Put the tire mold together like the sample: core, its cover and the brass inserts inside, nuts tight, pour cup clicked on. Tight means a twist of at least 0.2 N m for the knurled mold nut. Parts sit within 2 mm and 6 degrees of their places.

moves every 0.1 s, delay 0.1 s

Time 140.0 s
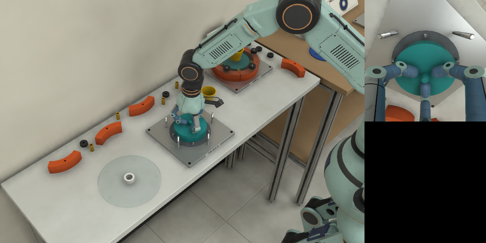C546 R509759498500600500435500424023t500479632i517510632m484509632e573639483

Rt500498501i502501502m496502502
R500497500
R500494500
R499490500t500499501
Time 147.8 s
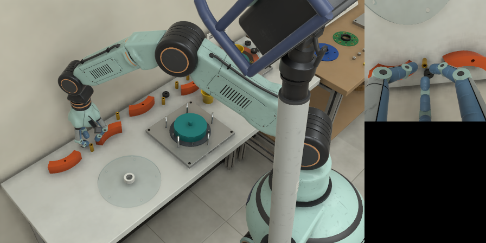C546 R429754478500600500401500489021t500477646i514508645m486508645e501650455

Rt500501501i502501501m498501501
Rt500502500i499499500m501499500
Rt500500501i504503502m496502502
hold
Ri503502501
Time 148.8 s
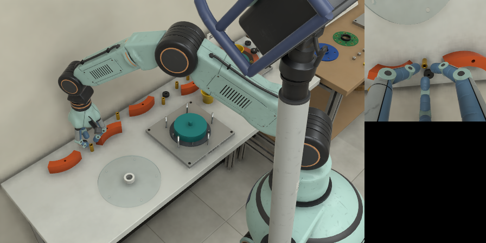C546 R429755478500600500401500488022t500481647i517510647m484509647e501650455

R500506501
R500508501
R500509500
R501509500
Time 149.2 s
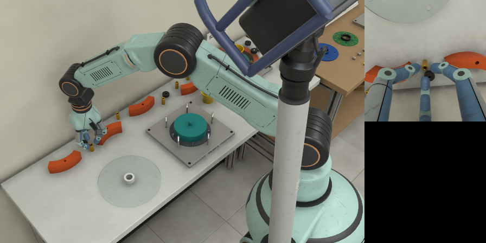C546 R429758478500600500401500488022t500481647i517510647m484509647e500651455

R501507500
R500506500
R499505500
R499503500
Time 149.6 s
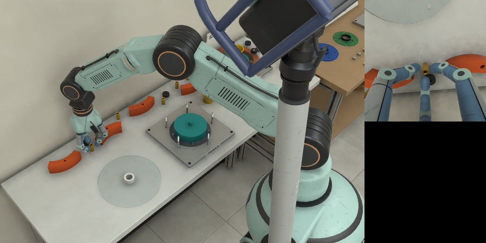C546 R429761478500600500401500488022t500481647i517510647m484509647e500653456

R500502500
hold
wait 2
Rt500505500i496497500m504498500
hold
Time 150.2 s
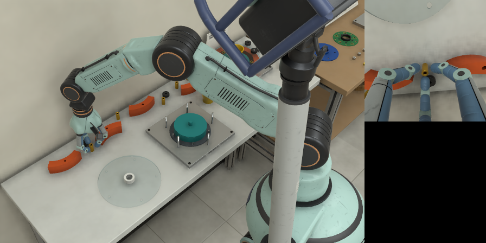C546 R429762478500600500401500488022t500481647i517510647m484509647e499654456

R501500500t500505500i496497500m505497500
Rt500505500i495497500m505497500
Rt500505500i495498500m505497500
Rt500501500i497499500m501500500
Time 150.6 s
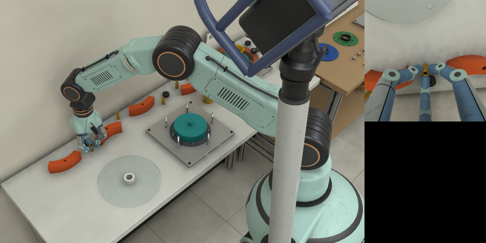C546 R429762478500600500401500488011t500487647i512507647m488507647e499653456

Rt500503498i495497497m505497497
Rt500506496i491495494m509494494
Rt500507496
Rm509495495
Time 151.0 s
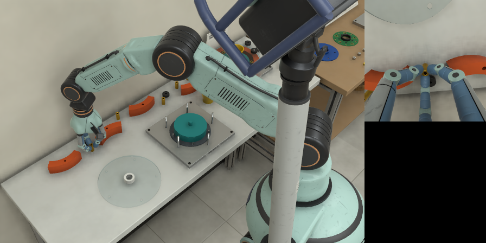C546 R429762478500600500401500488008t500488647i511506647m489506647e499653456

Ri493496496
hold
hold
hold
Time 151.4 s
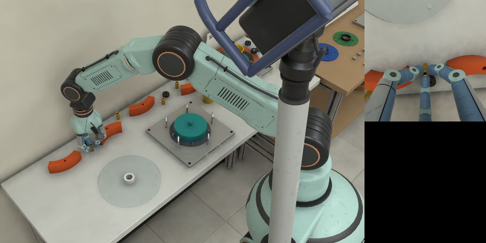C546 R429762478500600500401500488008t500488646i511506646m490506647e499653456

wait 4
R500498500
R500497500
R500495499
R501492499
